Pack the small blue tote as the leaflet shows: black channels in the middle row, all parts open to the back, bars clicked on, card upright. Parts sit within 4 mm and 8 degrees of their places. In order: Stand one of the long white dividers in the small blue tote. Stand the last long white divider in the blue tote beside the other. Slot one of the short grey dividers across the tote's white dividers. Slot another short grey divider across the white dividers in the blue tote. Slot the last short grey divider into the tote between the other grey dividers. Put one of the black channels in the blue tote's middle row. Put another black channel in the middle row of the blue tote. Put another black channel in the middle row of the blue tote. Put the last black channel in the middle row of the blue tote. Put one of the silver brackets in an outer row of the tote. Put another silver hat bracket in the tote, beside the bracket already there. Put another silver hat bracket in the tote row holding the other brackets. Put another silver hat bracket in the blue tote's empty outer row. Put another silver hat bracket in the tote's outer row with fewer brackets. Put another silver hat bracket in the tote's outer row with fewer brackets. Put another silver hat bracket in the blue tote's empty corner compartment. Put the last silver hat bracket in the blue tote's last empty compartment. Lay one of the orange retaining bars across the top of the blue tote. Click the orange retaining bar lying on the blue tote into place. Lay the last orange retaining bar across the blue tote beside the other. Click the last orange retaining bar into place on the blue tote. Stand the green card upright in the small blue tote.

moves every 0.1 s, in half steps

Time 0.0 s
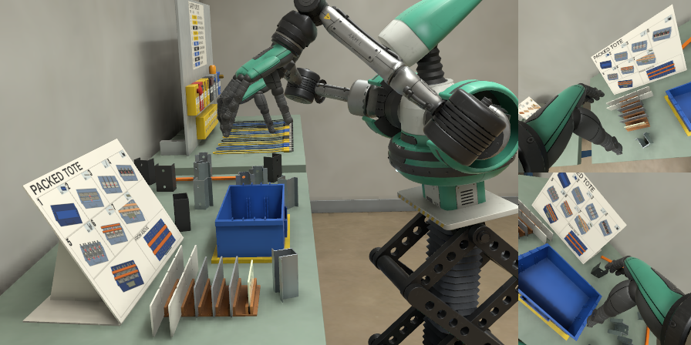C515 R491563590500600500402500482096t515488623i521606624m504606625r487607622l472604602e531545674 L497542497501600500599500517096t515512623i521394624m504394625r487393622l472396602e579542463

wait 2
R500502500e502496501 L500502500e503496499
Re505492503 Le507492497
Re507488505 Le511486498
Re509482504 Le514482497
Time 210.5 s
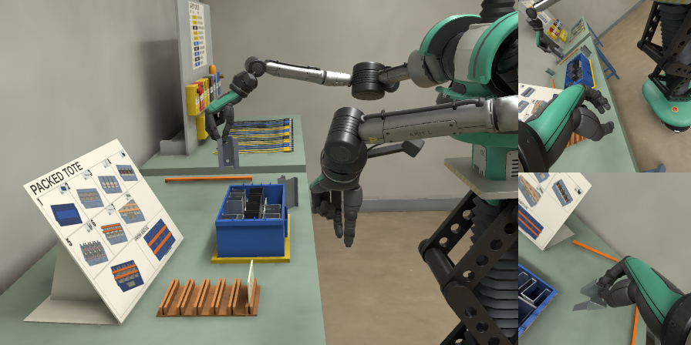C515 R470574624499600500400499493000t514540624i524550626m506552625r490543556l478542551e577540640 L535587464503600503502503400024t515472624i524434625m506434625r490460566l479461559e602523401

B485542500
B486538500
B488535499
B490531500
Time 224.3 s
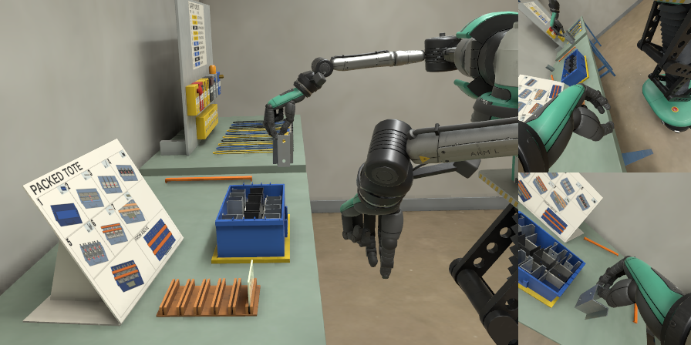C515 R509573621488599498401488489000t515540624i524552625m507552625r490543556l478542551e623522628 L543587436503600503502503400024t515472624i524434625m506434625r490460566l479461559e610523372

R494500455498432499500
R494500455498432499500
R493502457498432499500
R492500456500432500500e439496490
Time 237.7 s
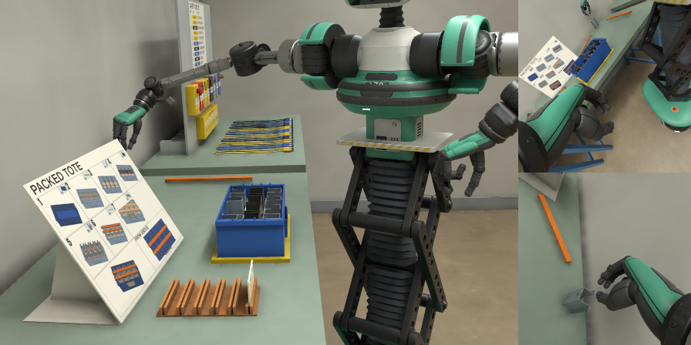C515 R386590690478598499445487417012t515534624i523560626m506560625r490540566l479539560e488524708 L601587525499600504587503451024t515472624i524434625m506434625r490460566l479461559e691523550

B498493507
hold
hold
hold
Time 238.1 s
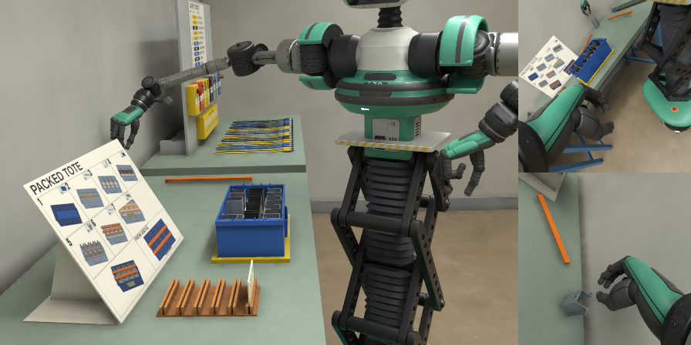C515 R385590689478598498446487417012t515534624i523560626m506560625r490540566l479539560e486524708 L602587526499600504588503452024t515472624i524434625m506434625r490460566l479461559e690523553

hold
hold
hold
R495510497500498500500t500496500i500504500m500504500
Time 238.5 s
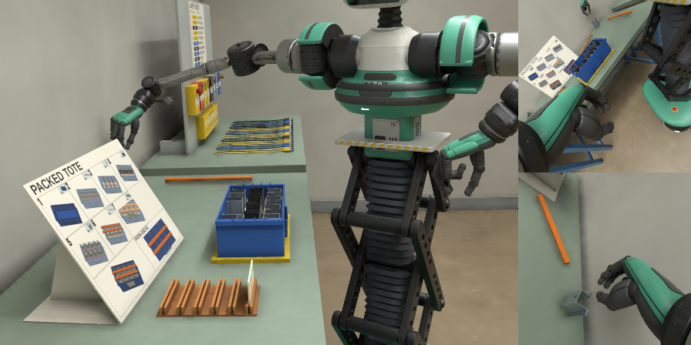C515 R385590689478598498446487417012t515534624i523560626m506560625r490540566l479539560e486524708 L602587526499600504588503452024t515472624i524434625m506434625r490460566l479461559e690523553

R490520493t500494500i500506500m500506500
R490534490500498500500
R493542495
R498540499
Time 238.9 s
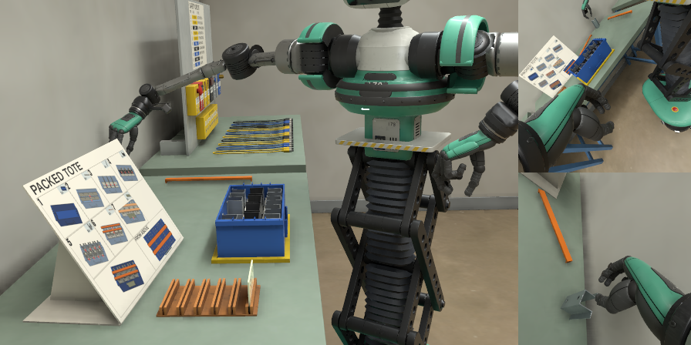C515 R383597687478598498447487416023t515528624i523566626m506566625r490540566l479539560e482526704 L602587526499600504588503452024t515472624i524434625m506434625r490460566l479461559e690523553

R501528503
R501514503
R500504500
hold
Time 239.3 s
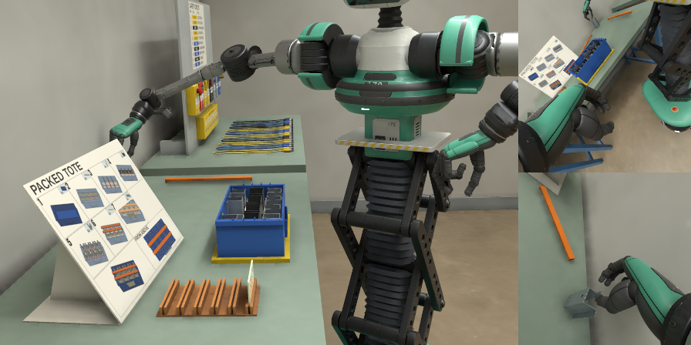C515 R383600688478598498447487416024t515528624i523566626m506566625r490540566l479539560e481527702 L602587526499600504588503452024t515472624i524434625m506434625r490460566l479461559e690523553

hold
hold
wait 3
Re503510502
hold
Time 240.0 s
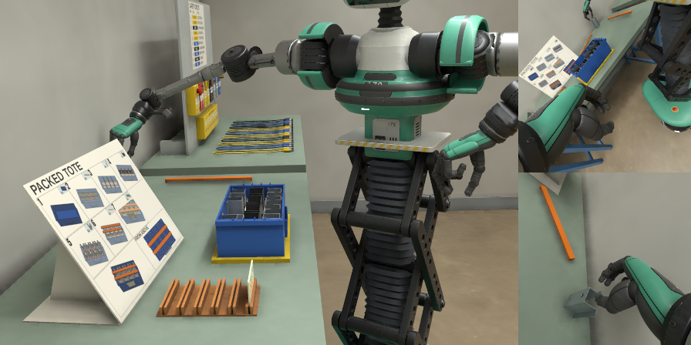C515 R383600688478598498447487416024t515528624i523566626m506566625r490540566l479539560e482527702 L602587526499600504588503452024t515472624i524434625m506434625r490460566l479461559e690523553

Re505518506
hold
R501500498e507520507
Re505522506
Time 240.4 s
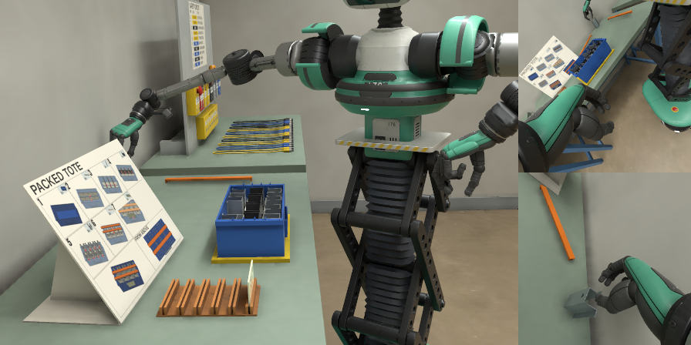C515 R383599688478598498447487416024t515528624i523566626m506566625r490540566l479539560e483530704 L602587526499600504588503452024t515472624i524434625m506434625r490460566l479461559e690523553

hold
Re505520503
Re503522502
R500502500e504526501
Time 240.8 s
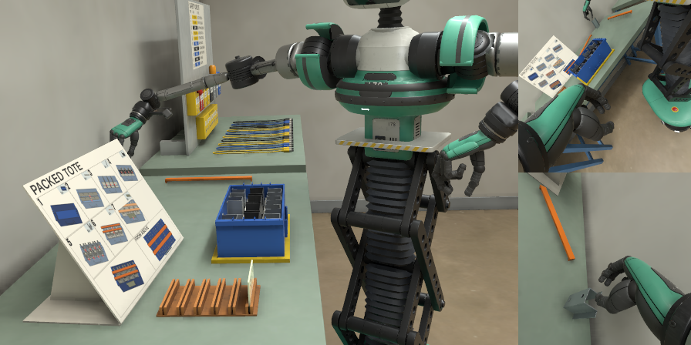C515 R383599688478598498447487416024t515528624i523566626m506566625r490540566l479539560e484535704 L602587526499600504588503452024t515472624i524434625m506434625r490460566l479461559e690523553

Ri500499500m500499500e506524499
R502510501t500505500i500495500m500495500
R499520502e501534488
R501536503i500494500m500495500e499552477
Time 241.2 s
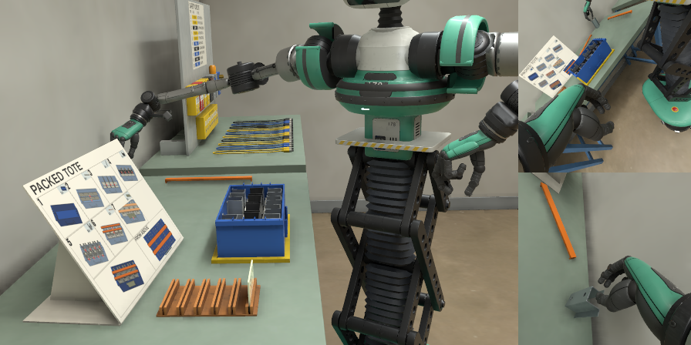C515 R383602688478598498447487416015t515532624i523562626m506562625r490540566l479539560e485539704 L602587526499600504588503452024t515472624i524434625m506434625r490460566l479461559e690523553

R499542497497500501500t500503500i500494500m500495500e497558469
R501534496t500503500i500494500m500495500e497538476
Ri500494500m500495500e496518488
Rt500503501i500494500m500495500
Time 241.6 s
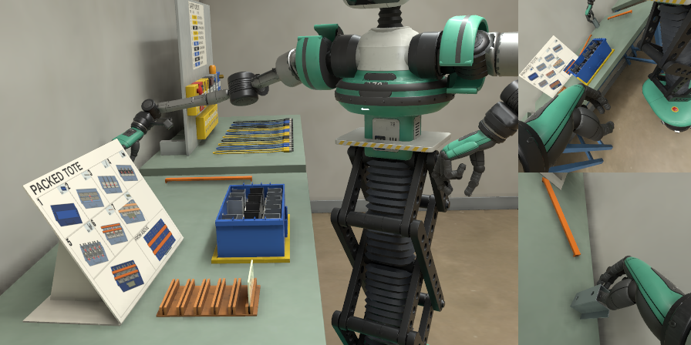C515 R383608688478597497447486416005t515535624i524555626m506556626r490540566l479539560e484548699 L602587526499600504588503452024t515472624i524434625m506434625r490460566l479461559e690523553

Rt500503501i500495500m500495500
Rt500504500m500495499
Rt500506499
Rt501511496i499493497m500496497
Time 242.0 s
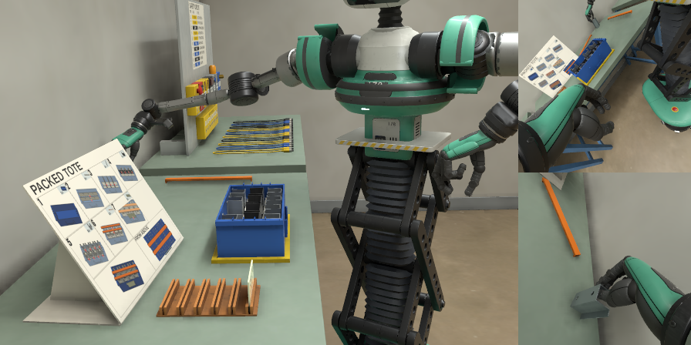C515 R383608688478597497447486416000t515537625i524552626m506553626r490540566l479539560e484548699 L602587526499600504588503452024t515472624i524434625m506434625r490460566l479461559e690523553

R500500500t503525489i496486494m499489494r500500497l500500498
Rt505538479i494479489m498482489
Rt506539477i494478489m498481488r500500497l501500497
R500488500t506538478r500500497l501501497
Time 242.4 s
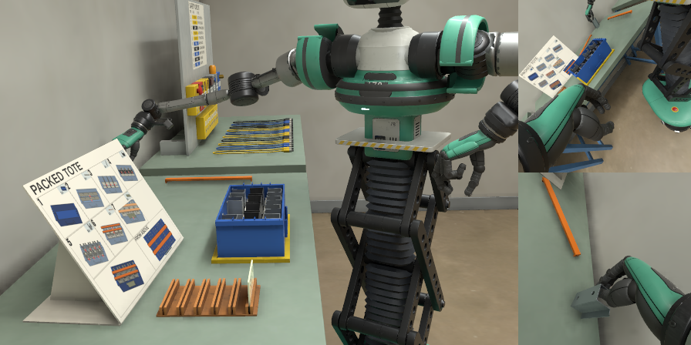C515 R383608688478597498447486416000t515540624i523551626m506552625r490540563l479539557e485548699 L602587526499600504588503452024t515472624i524434625m506434625r490460566l479461559e690523553

R500474500r500500497
R500460500r500500497l500500498
R500454500r500500497l500500498
R500454500
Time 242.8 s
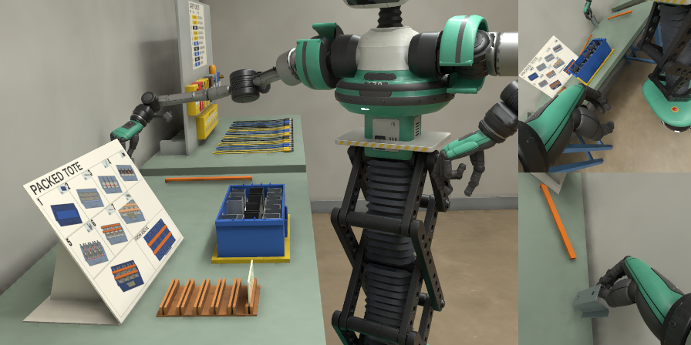C515 R383600688478597497447486416000t515540624i523551626m505551625r490540559l479540554e486546702 L602587526499600504588503452024t515472624i524434625m506434625r490460566l479461559e690523553

R500462500m499482489r500501497l500501498
R500474500
hold
Rr499501499l500501498
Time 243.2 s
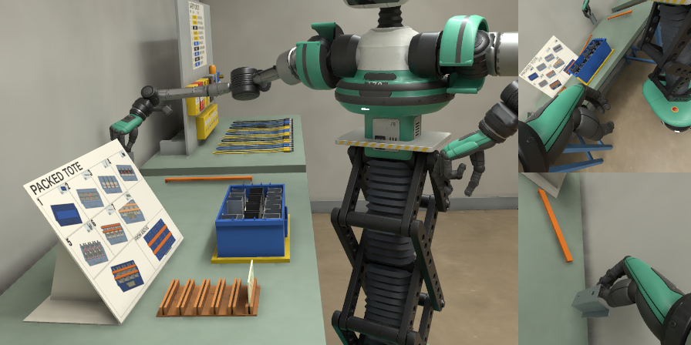C515 R383596688478597497447486416000t515540624i523551626m506552625r490541557l479541552e486544703 L602587526499600504588503452024t515472624i524434625m506434625r490460566l479461559e690523553

hold
hold
Rr500502499
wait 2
R500474500
R500446500
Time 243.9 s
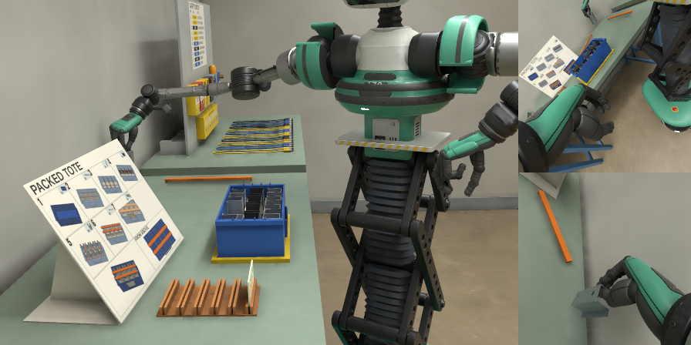C515 R383594688478597497447486416000t515540624i523551626m506552625r490543556l478541551e486544704 L601587526499600504588503452024t515472624i524434625m506434625r490460566l479461559e690523553

R503412495
R512398486501498498500
R530410460501494498500
R551436433501492498500
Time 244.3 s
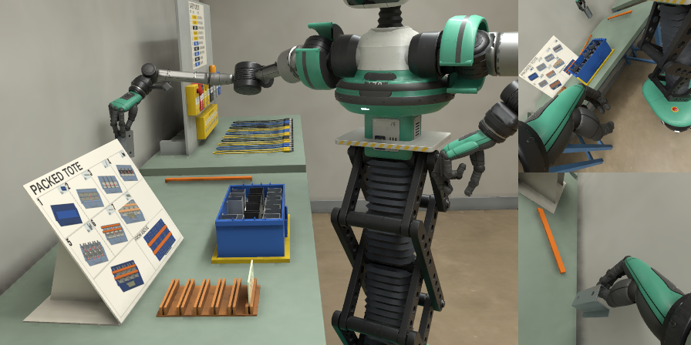C515 R387576683478598497449486415000t515540624i523551626m506551625r490543556l478541551e489540708 L602587526499600504588503452024t515472624i524434625m506434625r490460566l479461559e690523553

R566468414501490498500
R573486407500490500500
R575498404498490499500
R574500403499488497500e529520515
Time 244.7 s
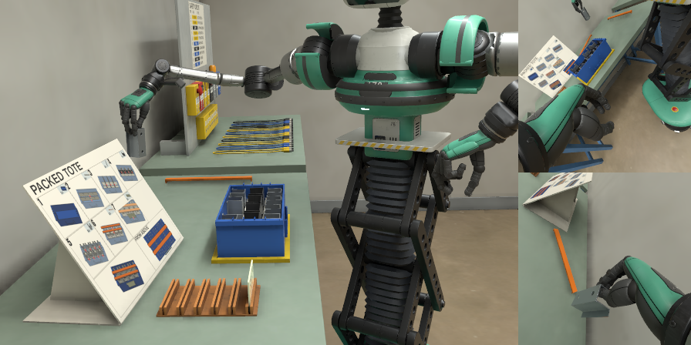C515 R401573664478598497455487412000t515540624i523551626m506551625r490543556l478541551e497544714 L602587526499600504588503452024t515472624i524434625m506434625r490460566l479461559e690523553

R574500403499488497500
R575500401499488497500
R575500401499488497500
R575500401499488497500e503500502
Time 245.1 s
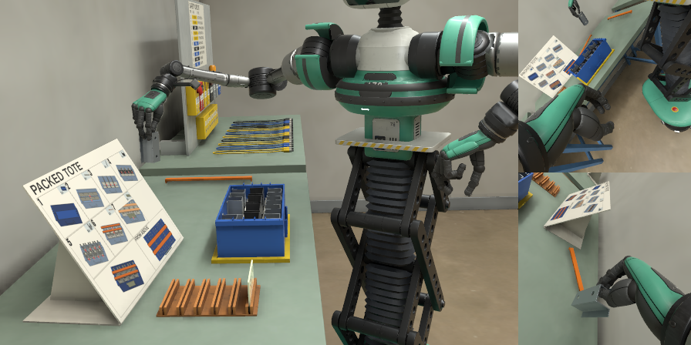C515 R416574645480598496462488408000t515540624i523551626m506551625r490543556l478541551e500545716 L602587526499600504588503452024t515472624i524434625m506434625r490460566l479461559e690523553

R574498403498488499500e498500499
R574498403498488499500e493500495
R574498403498488499500e486492493
R574498403499488497500e476484489
